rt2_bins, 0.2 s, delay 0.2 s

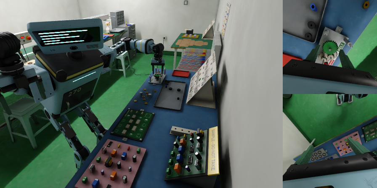R 378 -395 345, 0 0 -100, 0 100 0, 110. L 329 604 87, 0 0 -100, -89 -46 0, 62. Base. Camera 1027 -575 682, -51 69 -51, 81 59 -2

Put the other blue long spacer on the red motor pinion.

0 128 128 128 128 128 128 0 139 122 131 128 128 101 110 128 128 128
